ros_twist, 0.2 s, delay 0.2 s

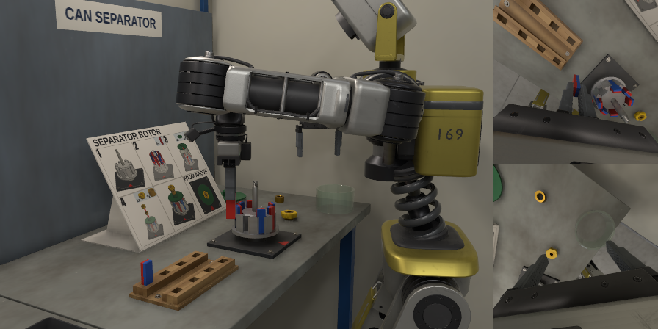R 203 -442 1001, 0 0 -100, -90 -44 0, 110. L 367 9 977, 0 0 -100, 16 -99 0, 11. Base. Camera 114 1056 1248, 20 -96 -19, -98 -20 0

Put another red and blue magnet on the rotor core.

right_twist: {linear: {x: 0.000, y: 0.000, z: 0.000}, angular: {x: 0.00, y: 0.00, z: 0.00}}
right_gripper: {position: 0.110}
left_twist: {linear: {x: -0.033, y: -0.147, z: 0.016}, angular: {x: -0.01, y: 0.00, z: -0.71}}
left_gripper: {position: 0.000}
cmd_vel: {linear: {x: 0.000, y: 0.000}, angular: {z: 0.00}}
